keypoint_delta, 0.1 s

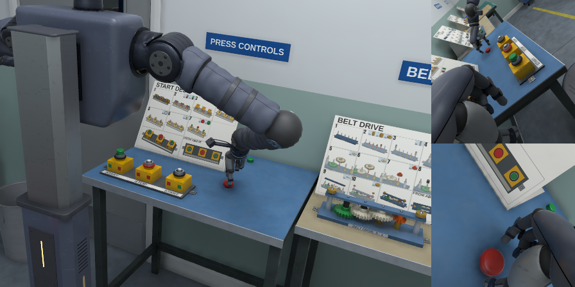R 104 664 1314, 0 100 0, -7 0 100, 34, tips 15 13 125, 15 80 125, 6 44 74, -10 40 66, -21 39 60. L -525 529 1529, 22 97 -13, -83 26 49, 19, tips 15 -23 125, 15 -70 125, 6 -43 74, -10 -41 66, -22 -39 59. Camera 700, 3 38 93, 100 -8 0

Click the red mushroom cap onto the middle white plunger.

R500507500500500506500500497t500499500i500499500m499500500r500500500l501500499 L500500500496501502504499498t500500500i500501500m500500500r500500499l500500499
